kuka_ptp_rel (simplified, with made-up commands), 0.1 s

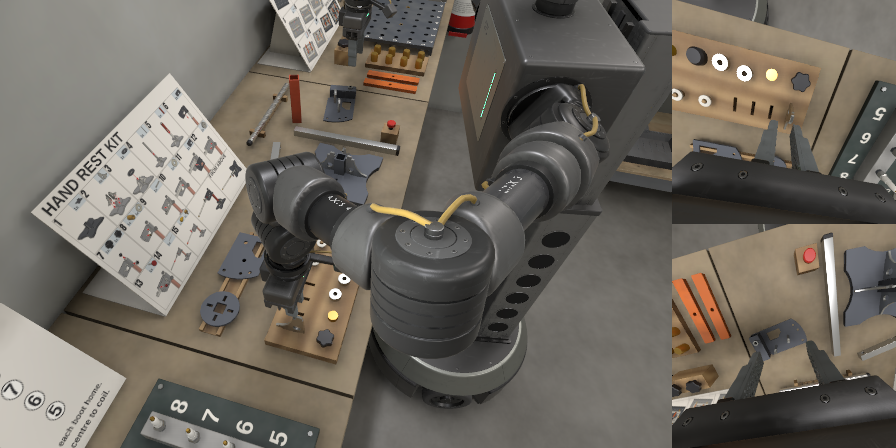R joints 124 48 -111 137 -77 18 -172, 389 -300 190, 0 0 -100, 19 98 0, 60. L joints 116 56 -124 116 -73 8 -45, 450 403 106, 0 -1 -100, 19 98 -1, 19. Torso joints 703. Base. Camera 351 769 771, 5 -64 -77, -100 -9 1

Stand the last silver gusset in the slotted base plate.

R: PTP_REL {A1 -0.01, A2 0.02, A3 -0.01, A4 -0.03, A5 0.00, A6 -0.01, A7 -0.05}
L: PTP_REL {A1 -0.11, A2 0.12, A3 -0.03, A4 -0.11, A5 0.03, A6 -0.10, A7 -0.21}
